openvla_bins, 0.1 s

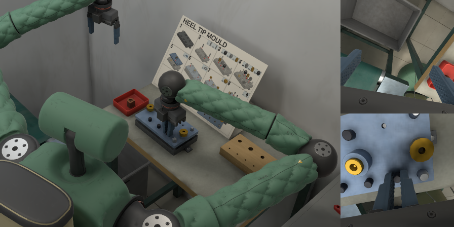R -8 61 1771, -6 74 67, 69 52 -51, 12. L -257 -303 1980, -6 74 67, 84 39 -37, 110. Camera 1283, 6 -75 -66

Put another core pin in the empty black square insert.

128 128 128 128 128 128 61 128 128 128 128 128 128 255
